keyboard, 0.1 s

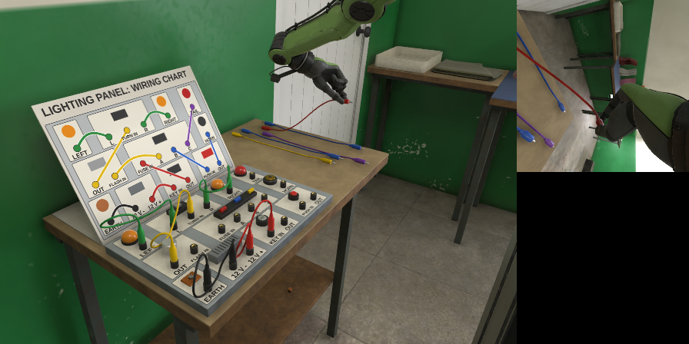R 241 347 1104, 60 65 -47, 61 0 79, 0, tips 15 37 124, 16 59 126, 7 45 63, -10 43 55. Camera 1332, 0 47 88, 100 -1 0

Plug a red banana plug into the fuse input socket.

> a1 r3 w2 k2 q3 l1 x1
